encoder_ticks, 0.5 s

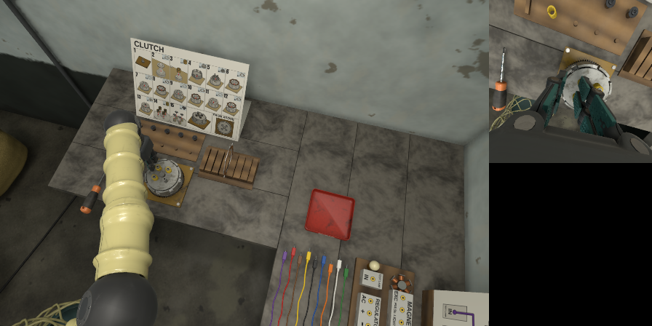R joints 132 23 42 93 -50 -66 -147, 796 -114 129, 1 0 -100, 20 -98 0, 24. Torso joints 480. Base. Camera 542 -581 1071, 37 17 -91, 41 -91 0
3548,2314,2529,3105,1476,1301,373,24,480,0,0,2048

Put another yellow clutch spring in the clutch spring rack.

3563,2356,2513,3167,1452,1314,386,24,480,0,0,2048
